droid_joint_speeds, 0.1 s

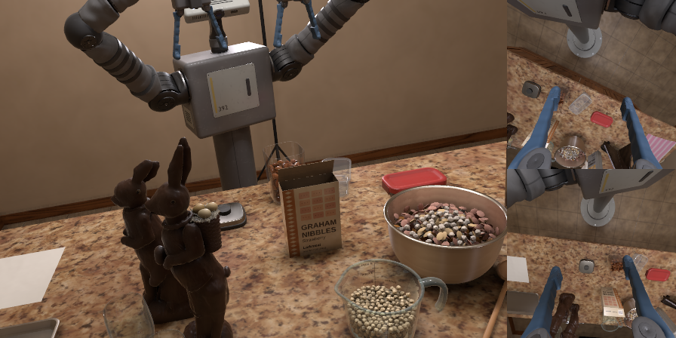R joints 144 38 -87 102 -97 148 -163, 303 -154 435, 0 0 -100, 0 100 0, 124. L joints 141 40 -84 108 -95 144 -157, 300 161 406, 0 0 -100, 0 100 0, 124. Camera 1528 -511 645, -84 32 -43, 41 90 -13

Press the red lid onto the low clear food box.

[0.00, 0.00, 0.00, 0.00, 0.00, 0.00, 0.00, 0.00, 0.00, 0.00, 0.00, 0.00, 0.00, 0.00, 0.00, 0.00]
